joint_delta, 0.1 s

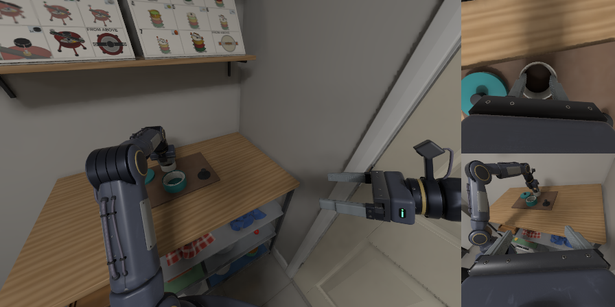R joints -1 -17 -6 106 42 75 104, 346 -152 282, 32 84 -43, 90 -41 -14, 110. L joints 6 35 -25 64 -5 55 3, 590 484 44, 30 16 -94, 47 -88 0, 49. Torso joints 382. Base. Camera 57 20 561, 79 18 -59, 23 -97 0

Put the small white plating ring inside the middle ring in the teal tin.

L498498499495499507501509 B500500500
